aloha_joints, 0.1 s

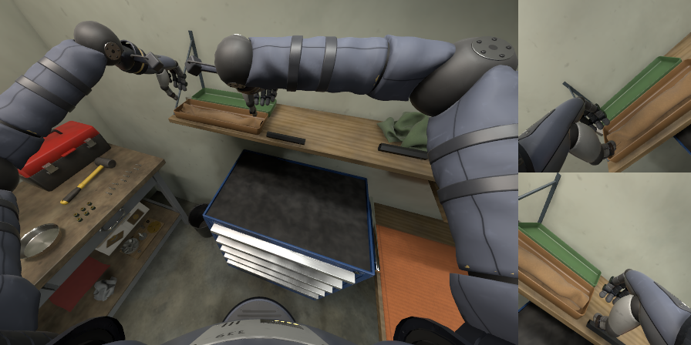R joints 111 11 -95 92 57 -94 94, 605 9 1396, 28 -8 -96, 92 -26 29, 28, tips 15 25 124, 21 69 126, 4 68 125, -12 69 122, -28 71 109. L joints 88 49 -65 83 71 -60 10, 699 263 1399, 30 -4 -95, -88 37 -29, 29, tips 15 -25 124, 21 -68 125, 4 -69 125, -12 -69 121, -28 -71 109. Torso joints 938. Base. Head 0 49. Camera 129 1 1647, 66 0 -75, 0 -100 0
[1.529, 0.848, -1.133, 1.445, 1.243, -1.054, 0.179, 0.30, 0.015, -0.025, 0.124, 0.021, -0.068, 0.125, 0.004, -0.069, 0.125, -0.012, -0.069, 0.121, -0.028, -0.071, 0.109, 1.934, 0.185, -1.654, 1.600, 0.990, -1.638, 1.648, 0.29, 0.015, 0.025, 0.124, 0.021, 0.069, 0.126, 0.004, 0.068, 0.125, -0.012, 0.069, 0.122, -0.028, 0.071, 0.109, 0.938, 0.000, 0.000, 0.000, 0.001, 0.849]

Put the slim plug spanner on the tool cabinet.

[1.532, 0.838, -1.136, 1.442, 1.236, -1.057, 0.185, 0.30, 0.015, -0.025, 0.125, 0.021, -0.068, 0.125, 0.004, -0.069, 0.125, -0.012, -0.069, 0.121, -0.027, -0.071, 0.109, 1.932, 0.196, -1.654, 1.606, 0.989, -1.633, 1.646, 0.29, 0.015, 0.025, 0.124, 0.021, 0.069, 0.126, 0.004, 0.068, 0.125, -0.012, 0.069, 0.122, -0.028, 0.071, 0.109, 0.938, 0.000, 0.000, -0.044, 0.001, 0.848]
